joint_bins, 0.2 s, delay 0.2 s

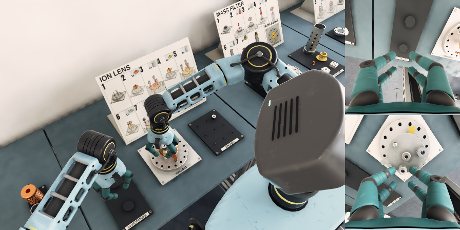R joints 105 5 -113 87 -73 71 31, 440 40 114, 0 0 -100, -71 -71 0, 26, tips 19 -21 131, 19 21 131, -19 20 131, -19 -20 131. L joints 85 67 -81 125 -89 95 -19, 390 239 164, 0 0 -100, 22 -98 0, 25, tips 19 21 131, 19 -21 131, -19 -20 131, -19 20 131. Torso joints 729. Base. Camera 11 264 892, 54 -34 -77, -57 -82 -4

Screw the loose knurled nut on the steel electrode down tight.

128 127 128 127 129 128 140 56 128 128 128 128 128 128 128 128 128 128 128 128 128 128 128 128 128 128 128 58 128 128 128 128 128 128 128 128 128 128 128 128 128 128 128 128
